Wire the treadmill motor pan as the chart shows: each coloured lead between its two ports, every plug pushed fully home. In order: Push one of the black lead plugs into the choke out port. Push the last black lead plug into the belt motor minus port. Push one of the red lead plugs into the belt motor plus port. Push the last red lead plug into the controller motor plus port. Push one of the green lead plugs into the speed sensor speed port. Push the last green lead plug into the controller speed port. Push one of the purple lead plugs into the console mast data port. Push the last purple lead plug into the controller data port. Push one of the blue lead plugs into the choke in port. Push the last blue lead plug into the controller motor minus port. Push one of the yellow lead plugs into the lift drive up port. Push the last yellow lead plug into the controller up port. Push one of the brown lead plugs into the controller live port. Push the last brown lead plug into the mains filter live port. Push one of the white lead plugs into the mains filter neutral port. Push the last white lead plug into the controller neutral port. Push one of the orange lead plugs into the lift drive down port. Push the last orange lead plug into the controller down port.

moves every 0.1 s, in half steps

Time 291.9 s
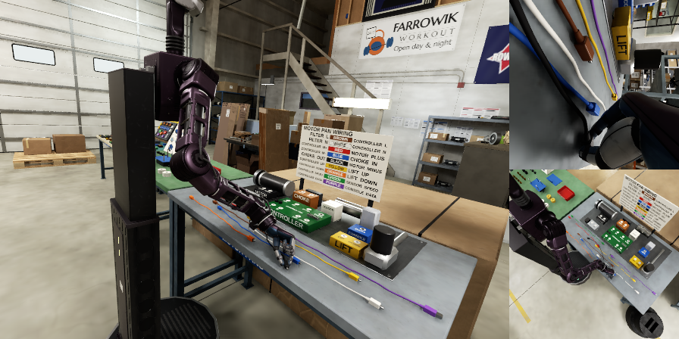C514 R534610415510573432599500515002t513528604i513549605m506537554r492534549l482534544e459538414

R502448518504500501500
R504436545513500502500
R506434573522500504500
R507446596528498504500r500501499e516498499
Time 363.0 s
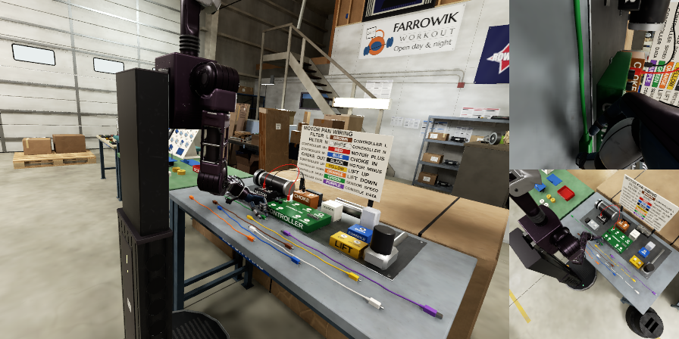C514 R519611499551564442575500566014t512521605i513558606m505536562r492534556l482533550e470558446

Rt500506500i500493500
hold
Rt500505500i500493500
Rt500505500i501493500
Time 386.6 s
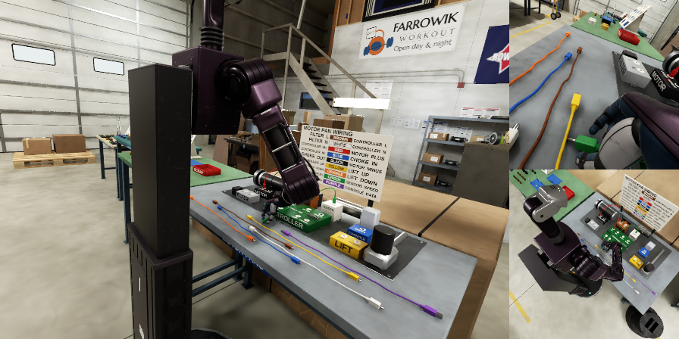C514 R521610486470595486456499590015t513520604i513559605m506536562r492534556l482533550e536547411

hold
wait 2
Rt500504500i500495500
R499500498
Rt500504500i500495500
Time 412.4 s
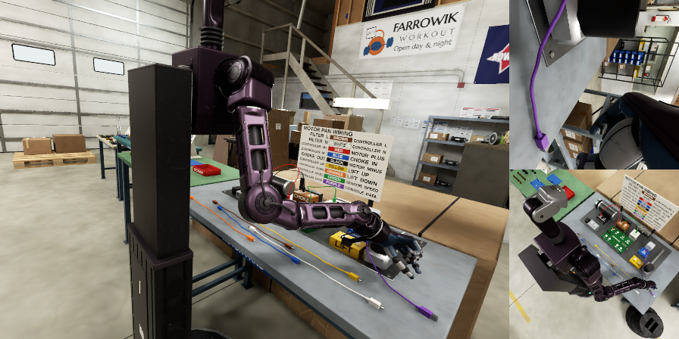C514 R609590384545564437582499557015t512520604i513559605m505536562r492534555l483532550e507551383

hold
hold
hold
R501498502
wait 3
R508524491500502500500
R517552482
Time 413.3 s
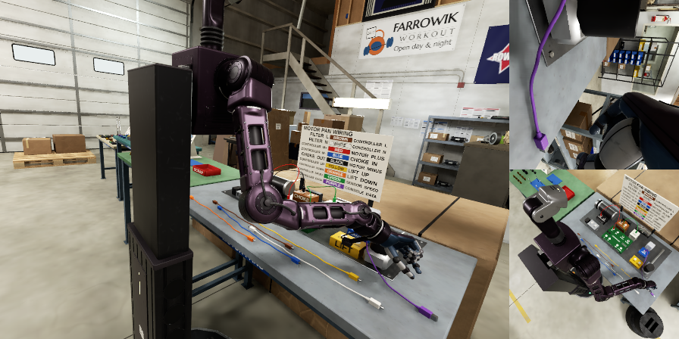C514 R610591384544564437582499557015t512520604i513559605m505536562r492534555l483532550e508551383

R525572473500502500500
R527574473
R521562479
R512548486
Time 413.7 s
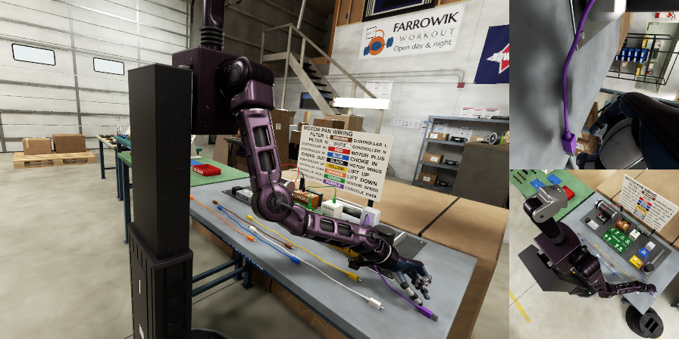C514 R615606378544564437583499556015t512520604i513559605m505536562r492534555l483532550e515552388

R508534491
R505524494
R501514497
R500504500
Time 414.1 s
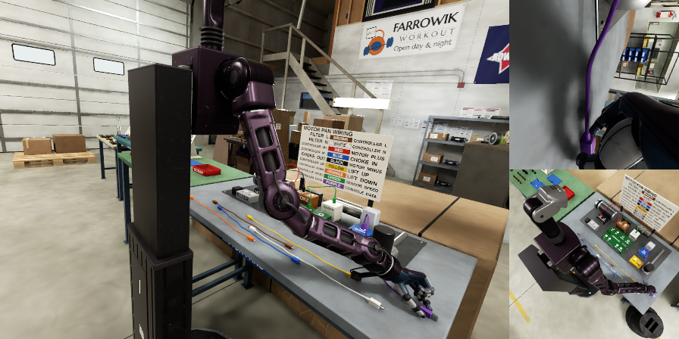C514 R616611377544564437583499556015t512520604i513559605m505536562r492534555l483532550e519552392

hold
Ri500499500
Rt501505499i501494499m500501499r500500499l500500499
Rt501510498i501490498m500500497r500500497l500500498
R498496501t501511498i501489497
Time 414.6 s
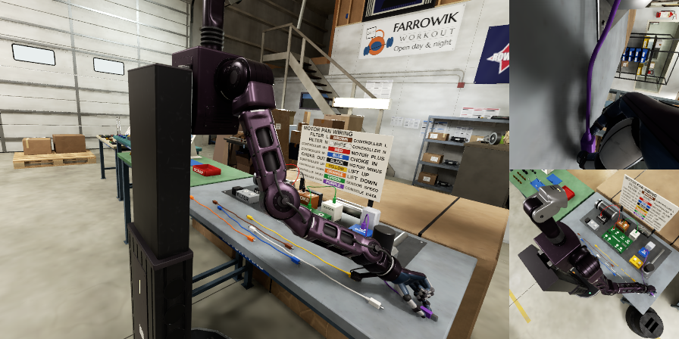C514 R617611377544564437583499556009t513524603i513554605m505536561r492534554l482533549e519552392

Rt501509498i501491498m500500497l501500498
Rt501505499i501495499m500500497r500500498l501500498
Rr500500498
Rt500506499i500494499m500500497r500500498l500500498
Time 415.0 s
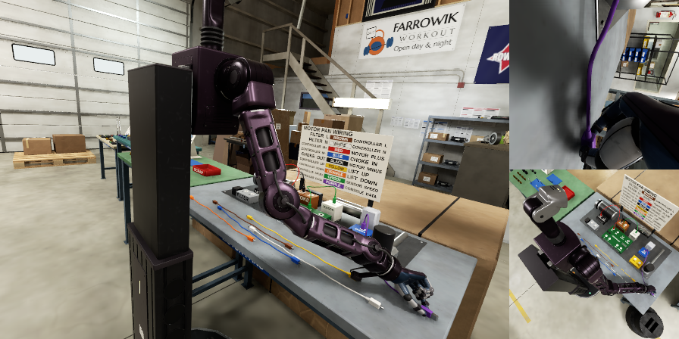C514 R616611377544564437582499557003t513528603i514550604m505536557r492534552l483533547e519552392

Ri500494498r499500498l500500498
Rt500507498i500493498m500500497r499500498
Rt501508498i502492498r500500498l500500498
Rt501509498i501492498m500501498r500501498l500501498
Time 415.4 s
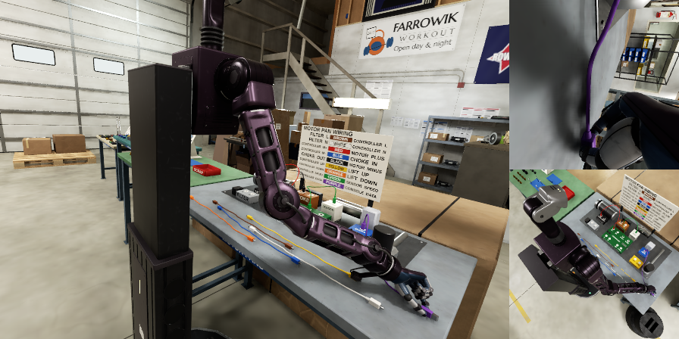C514 R616611377544564437583499556002t513528603i513550604m505536554r492534549l482533545e519552392

hold
R501494502t501510497i501490496
R500476500500502500500
R497452499
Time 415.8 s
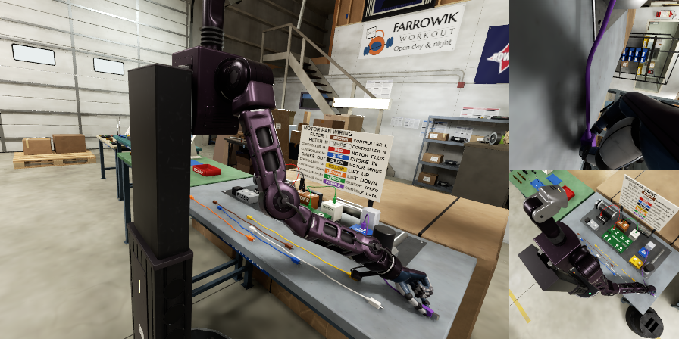C514 R617610377543564436583500556002t513529604i513550604m505537553r492535548l482534543e518552390

R497426499t501510497i502490497m500501499r500501499l500501500
R496408501
R499400503
R499400503
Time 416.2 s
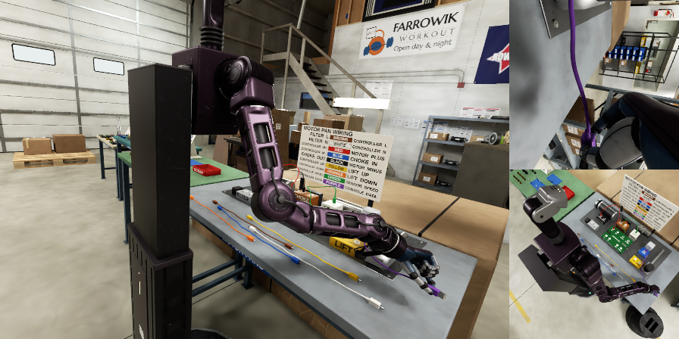C514 R616592376543564436583499556003t513529604i514550605m505538552r492536547l482534543e514548380

R499410503
R498420501
R498450501
hold
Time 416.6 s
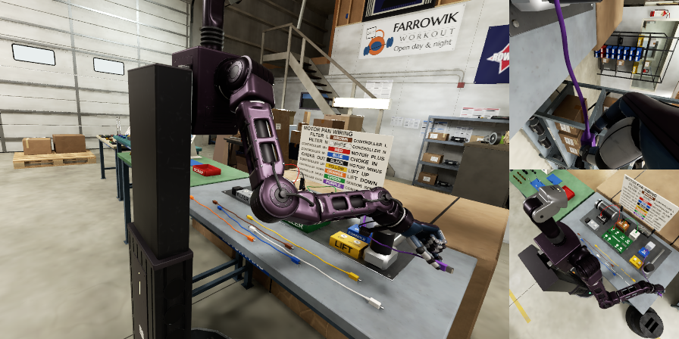C514 R616577376543564437583499556003t513529604i514550605m505538552r492536547l482534543e514544373

hold
R501500502
hold
B500501500
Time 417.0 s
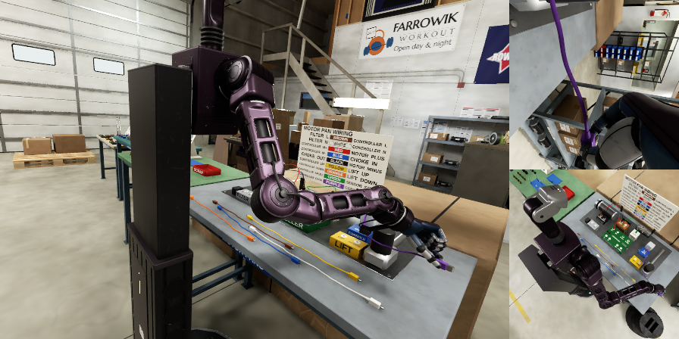C514 R616577376543564436583499556003t513529604i514550605m505538552r492536547l482534543e514544373

B500509500
B499522500
B499537500
B499549500
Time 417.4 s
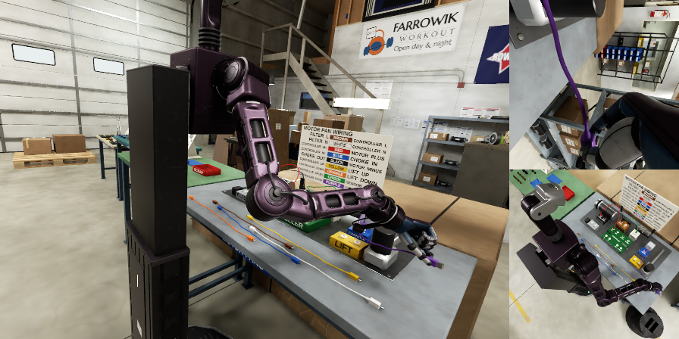C514 R611578382543564437583499556003t513529604i514550605m505538552r492536547l482534543e509545379

B499558500
B498561501
B498560501
B499557500
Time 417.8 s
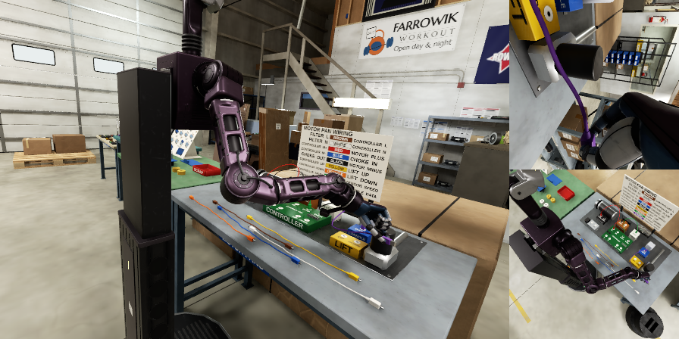C514 R594577402543564436583499556003t513529604i514550605m505538552r492536547l482534543e493544398

B499548500
B499536500
B499522501
hold
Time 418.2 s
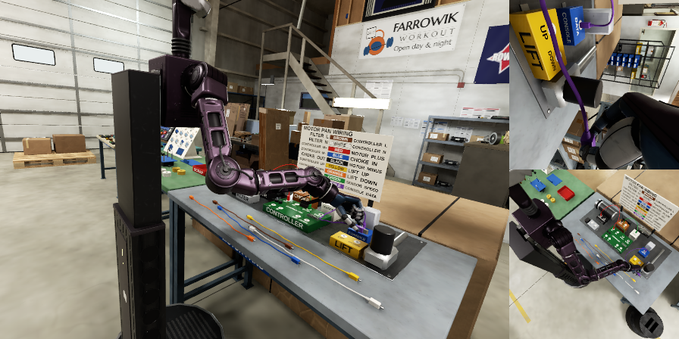C514 R583576414544564436583499556003t513529604i514550605m505538552r492536547l482534543e482544410

hold
hold
hold
hold
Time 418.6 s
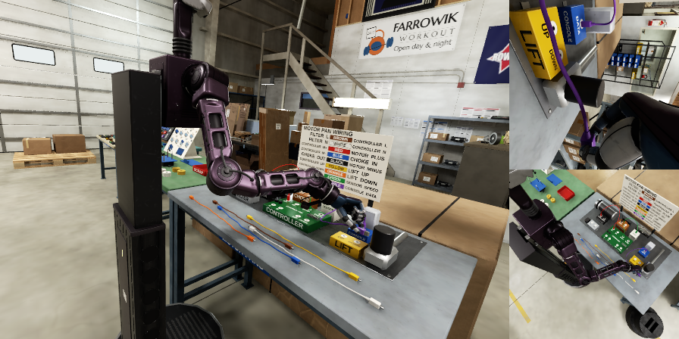C514 R584577413543564437583499556003t513529604i514550605m505538552r492536547l482534543e482544410

hold
hold
hold
hold
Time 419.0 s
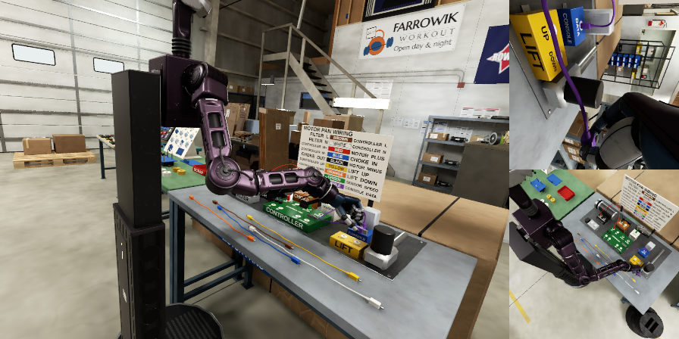C514 R584577414543564437583499556003t513529604i514550605m505538552r492536547l482534543e482544410

hold
Rt502510497l500501499
hold
R500488508505504503500
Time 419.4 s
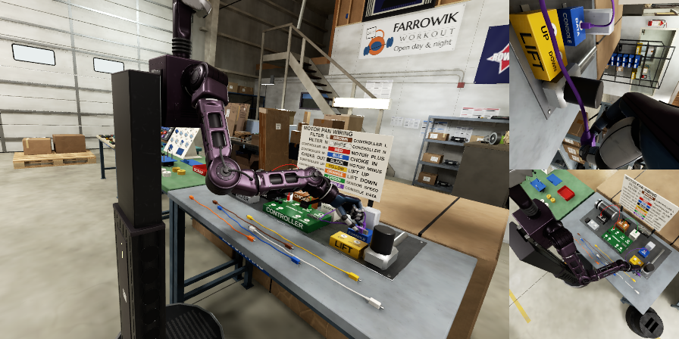C514 R584577414543564436583499556003t513529604i514550605m505538552r492536547l482535543e482544410

R506470519513514508500
R511460536518520511500
R513466555523524514500
R515478562525526513500
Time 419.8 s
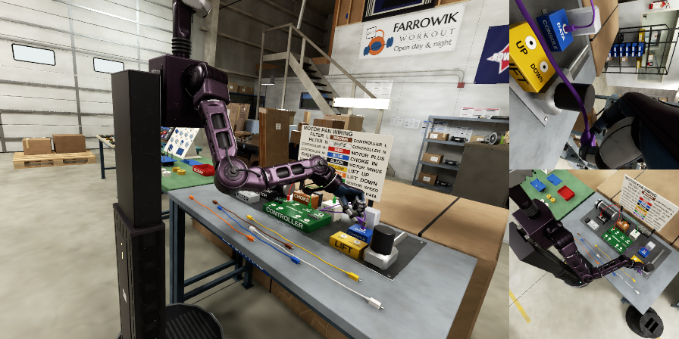C514 R585571420531574440589499546003t513529604i514550605m505538552r492536547l482535542e488545415

R516484566527526513500
R518488566526526511500
R518488566526526509500
R517488568528526508500
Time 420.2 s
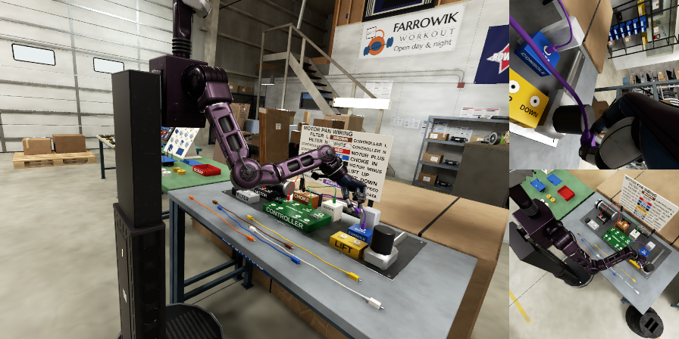C514 R589569433515586451596499528003t513529604i514550605m505538552r492536547l482535542e498546428

R515490569527526506500
R515490567528526504500
R513490567528526504500
R512490565528526502500
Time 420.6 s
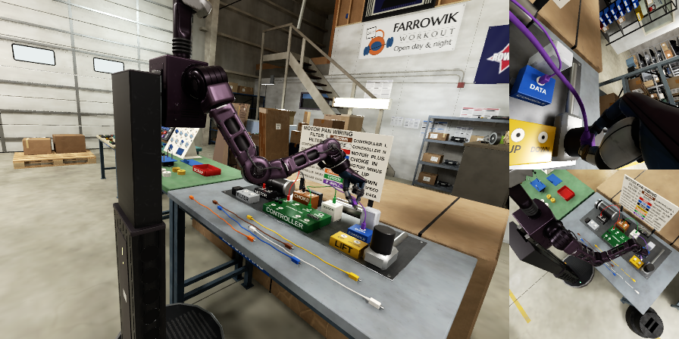C514 R592568447504595468600499510003t513529604i514550605m505538552r492536547l482535542e505546441

R510490564528526502500e518492572
R510490564529526499500e514492577
R510490566529526497500
R511492563528526495500
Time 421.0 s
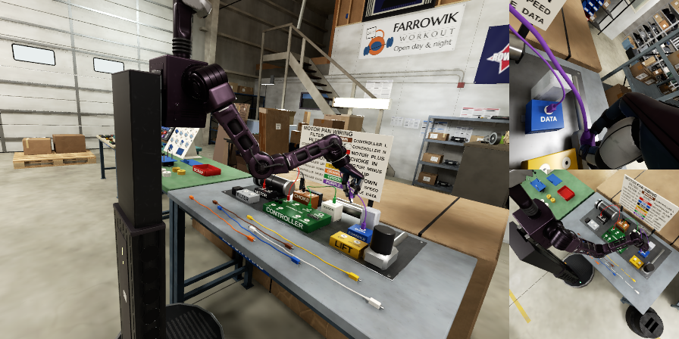C514 R594566461500599487600499491003t513529604i514550605m505538552r492536547l482535542e508544456

R510492564528524495500
R505494563528524495500
R499492563527526494500
R489492564527526492500
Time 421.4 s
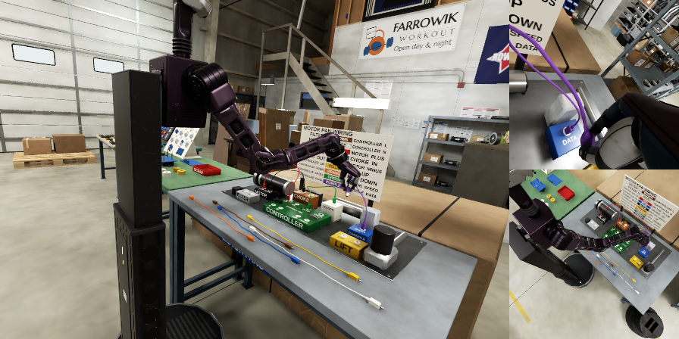C514 R596565474502600507596500473003t513529604i514550605m505538552r492536547l482535542e509542466

R480490565526526490500
R469492562526526488500
R459494557526526488500
R450502549526526488500e443526520
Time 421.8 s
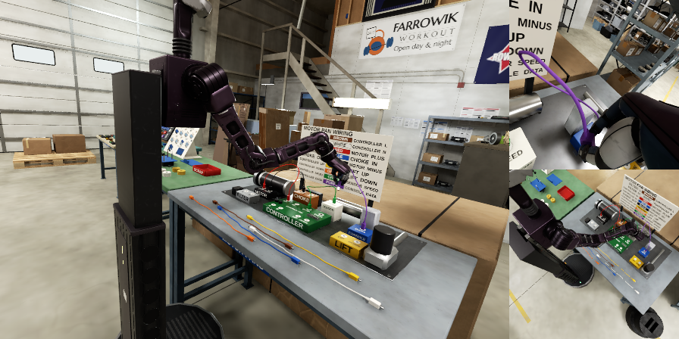C514 R591564488513596523590499456003t513529604i514550605m505538552r492536547l482535542e501544476

R448514541525526486500e442532495
R454532533524526484500e441536479
R464550526524526484500e447532471
R476560516524526482500e457528463
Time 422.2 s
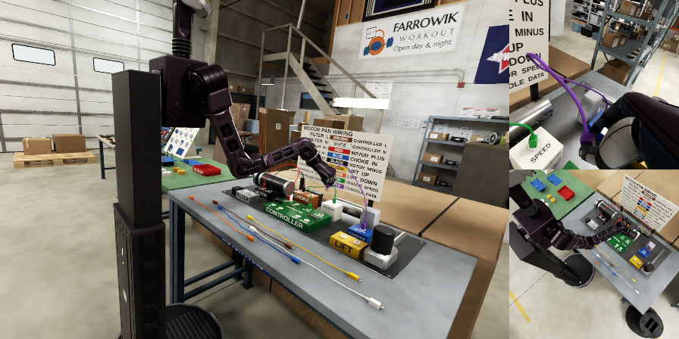C514 R583570495528589536580499440003t513529604i514550605m505538552r492536547l482535542e489551473

R485566507521526481500e465522461
R490570501519524481500e475518462
R496572499518520484500e489512466
R497570499513514490500e501506468
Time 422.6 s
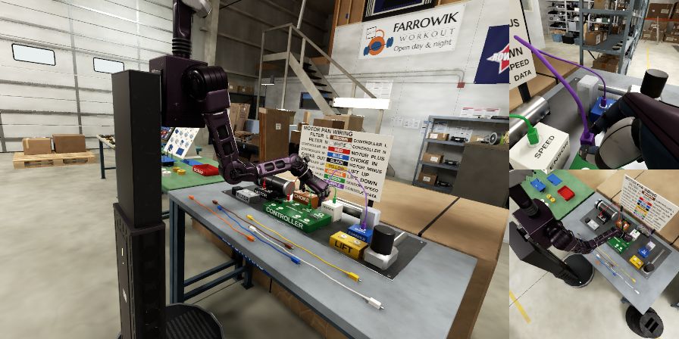C514 R582583496545579541569499427003t513529604i514550605m505538552r492536547l482535542e484554466

R497564499e510502472
R498544501501502497500e510500480
R496522501
hold
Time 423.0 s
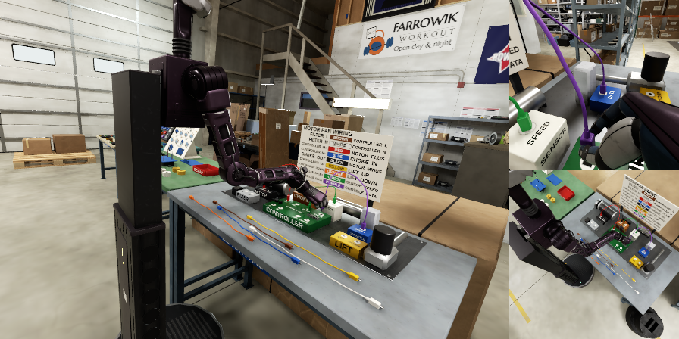C514 R582593496549577542566499425003t513529604i514550605m505538552r492536547l482535542e485555462

hold
hold
hold
hold
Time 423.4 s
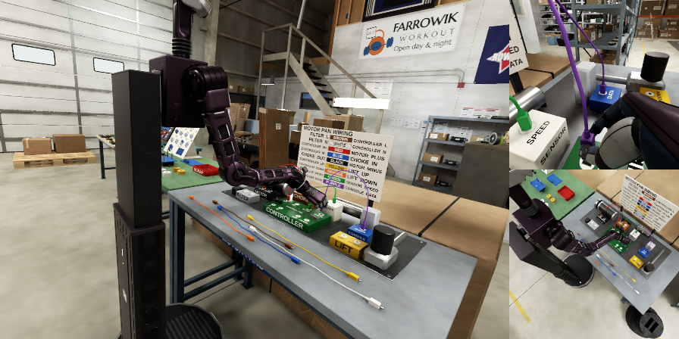C514 R581593496548577542566499425003t513529604i514550605m505538552r492536547l482535542e485555462

hold
hold
R499504503495504497500
R497508505491506492500e506498505
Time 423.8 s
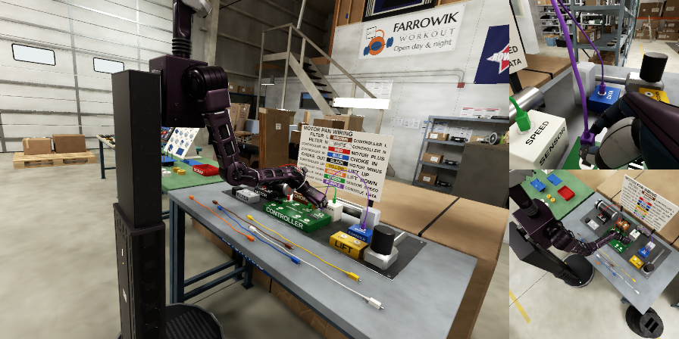C514 R581594496550577540565497424003t514529604i514550605m505538552r492536547l482535542e485555463

R496510508489506491500e508496504
R498510507489506491500e509496503
R498510507494504494500e509496503
R497512505e510498497
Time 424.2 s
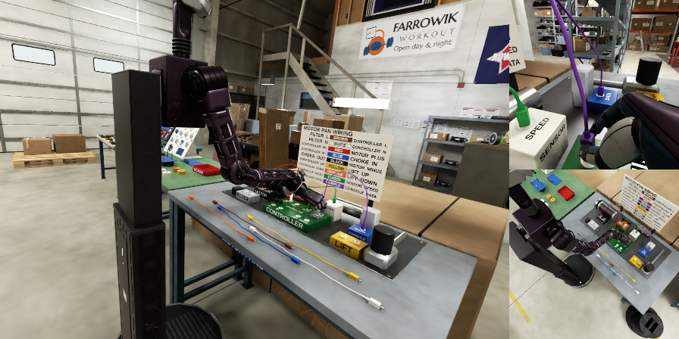C514 R582596497555576533562489422003t514529604i514550605m505538552r492536547l482535542e487554463

R497510503e508498493
R496508501e508500491
R498506501e510498491
R498506501e510498491
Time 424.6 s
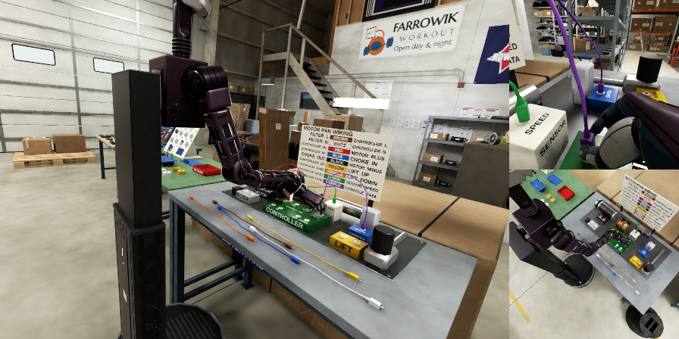C514 R581598497555576533562489422003t514529604i514550605m505538552r492536547l482535542e489554462

R498504501e507498496
Re503500497
hold
hold
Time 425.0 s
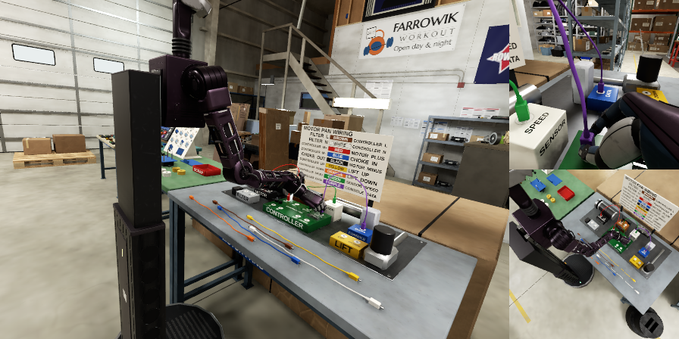C514 R581598497555576533562489422003t514529604i514550605m505538552r492536547l482535542e490553461

R497504499t501516494i502484493m500500501l500500501
R497508499t502520492i503480491e506498494
R497510499t502521491i503479490e510498491
R496512499e510498491
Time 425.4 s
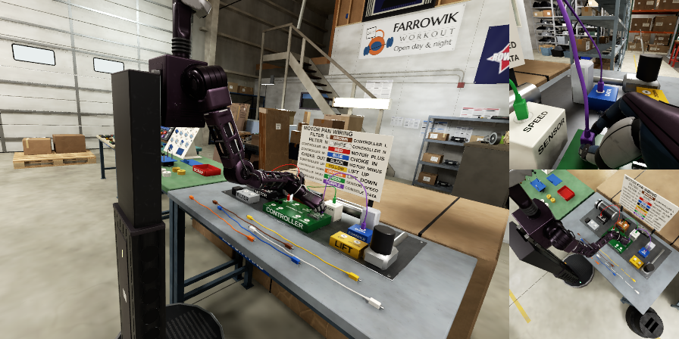C514 R581599497556576533562489422002t514530604i514549605m505538553r492536547l481535543e490553460

R496512499e508498491
R496514499l500500499e508498493
R497516499e511498495
R498518501e510498497
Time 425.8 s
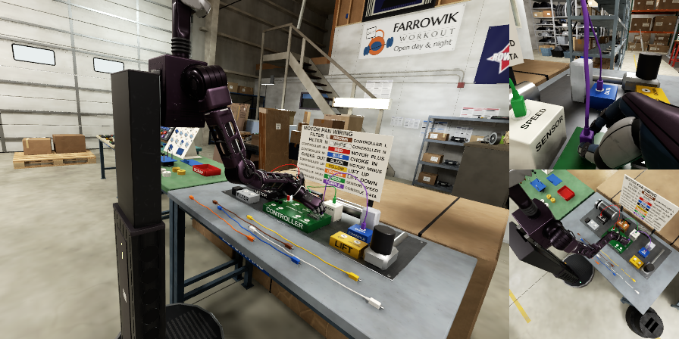C514 R581600497556576534562489422001t516530603i516550605m505538553r492536547l481535543e492553458

R498520501e508498500
R499520503
Rt499519492m500500499
hold
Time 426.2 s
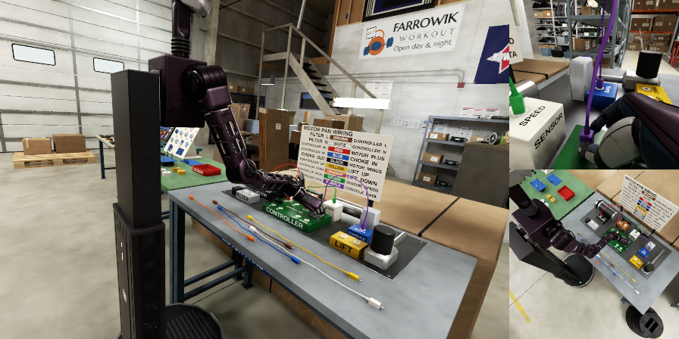C514 R581601497556576534562489422001t516531603i516550605m505538553r492536547l481535542e493552458

hold
hold
hold
hold
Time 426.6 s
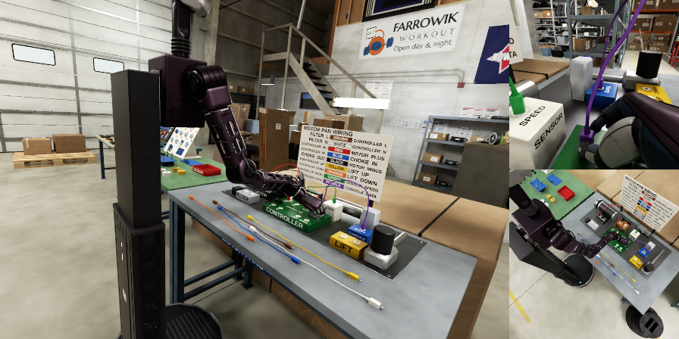C514 R581601497556576534562489422001t516531603i516550605m505538552r492536547l481535542e493552458

hold
Rt498519493i502478490
hold
hold
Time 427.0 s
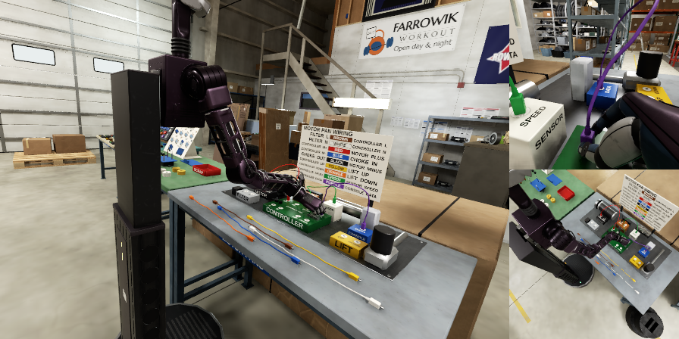C514 R581601497556576534562489422001t515531604i513550605m505538552r492536547l481535542e493552458

hold
hold
hold
Rt498518492
R498514501504502505500t499510497i502488496
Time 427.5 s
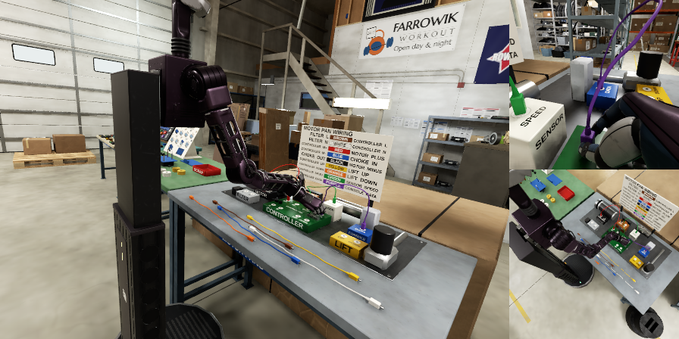C514 R581601497556576534562489422001t515531604i513550605m505538552r492536547l481535542e493552458

R497510499512502513500t501500500i500499500e506498486
R494504494516500516500t500498500i500502500e500502475
R486492488t500496500i500504500e488506468
R471466480t498492500i500507500m500500502r500500501l500500501e473512460
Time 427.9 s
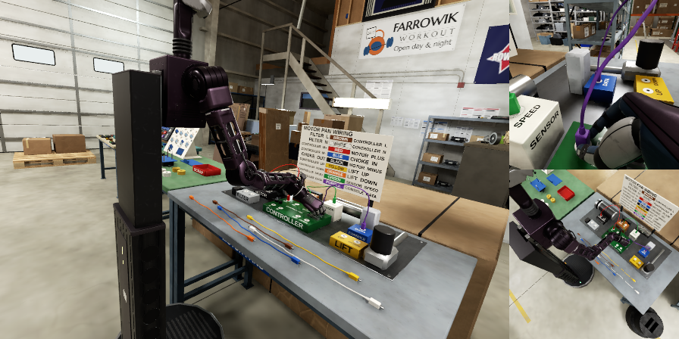C514 R579600495550577540562500422006t516527604i513553605m505538552r492536547l481535542e493553454

R455434470t497491500i500507500m500497504r500497503l501498503e464512446
R453430469498492501500t497494500i499504500m500500505r500498505l500499503e469508434
R462450472495476504500m500500505r500499503l501498505
R473468475492466507500m500500505r500500502l500499503
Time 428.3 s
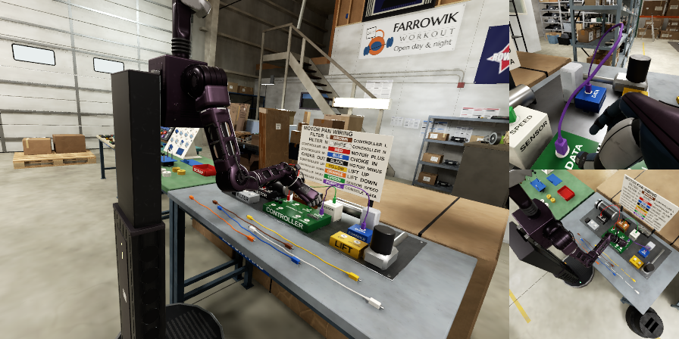C514 R571589489545579543570499428015t513520604i512559605m505537558r492534551l482533547e487554441

R478476476490464509500m500500502r500500502
R473476475488466510500m500500502l500500501
R471478475488468510500m500500502r500500502l501500501
R471480474486470509500m500500502r500500502l501500501
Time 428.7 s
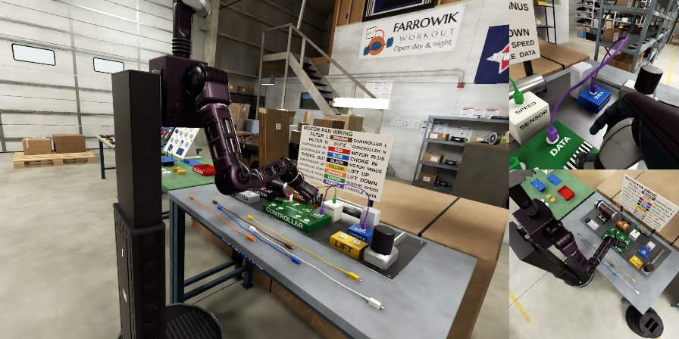C514 R565584484529585545584499446015t513520604i512559605m505537561r492534553l482533548e488551426

R472482471484472509500m500500502l500500501
R471484469482472510500r500500502l500500501e520462437
R473488469480472510500l500500501e523458440
R473490469480472508500m500500501e521458445
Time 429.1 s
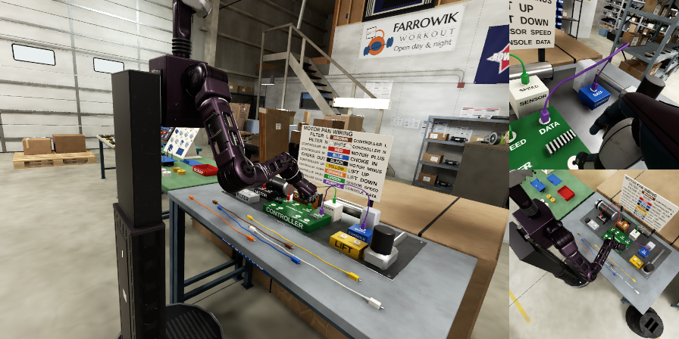C514 R559582477515591538593499464015t513520604i512559605m505537562r492533555l482533550e491544414

R473492469479472507500e516458451
R471494467479474507500e515458453
R471496469477476507500e516458457
R473498467476474505500
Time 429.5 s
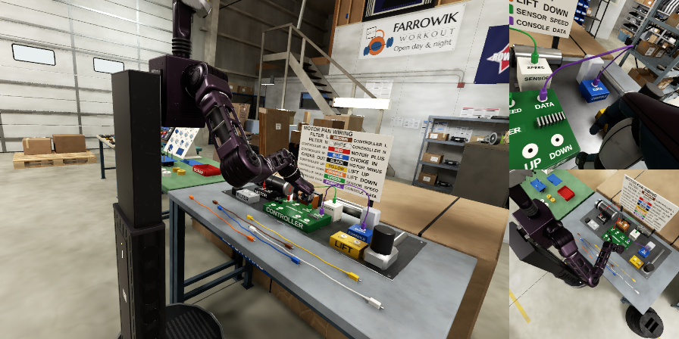C514 R554581470506597525598499482015t513520604i512559605m505536562r492534555l482533550e494535405

R475500466476474503500
R474500464476474503500
R473500467475476501500
R475502466473476500500
